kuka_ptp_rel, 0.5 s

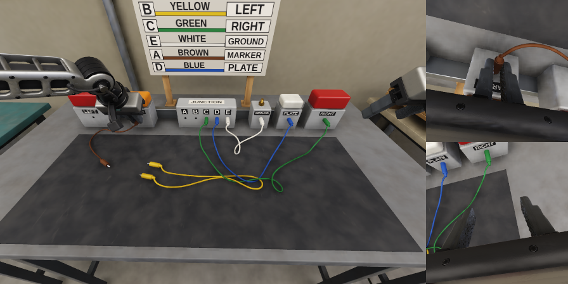R joints 124 83 -108 116 -97 77 34, 449 -384 172, 50 -1 -86, -2 -100 0, 66. L joints 107 44 -120 89 -100 52 50, 591 253 53, 48 -1 -88, 2 100 0, 12. Torso joints 350. Base. Head 0 43. Camera 123 0 387, 73 0 -68, 0 -100 0

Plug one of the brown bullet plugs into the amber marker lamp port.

R: PTP_REL {A1 -0.05, A2 -0.10, A3 -0.03, A4 -0.08, A5 0.00, A6 -0.04, A7 0.02}
L: PTP_REL {A1 -0.38, A2 -0.54, A3 0.25, A4 -1.21, A5 0.55, A6 -0.09, A7 -0.78}
L: GRIP(0.0)
